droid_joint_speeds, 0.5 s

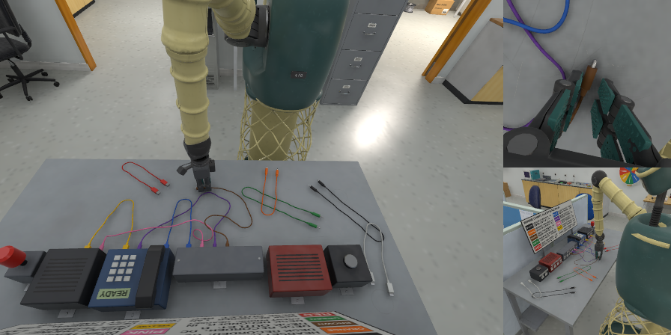R joints 126 10 -13 130 -48 7 114, 491 -361 843, 0 0 -100, -99 -13 0, 24. Torso joints 736. Base. Camera 1024 -234 1593, -64 7 -77, 3 100 6

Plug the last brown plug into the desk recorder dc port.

[-0.02, 0.00, 0.00, -0.01, 0.01, 0.01, 0.00, 0.83, 0.000, 0.000, 0.000, 0.000]
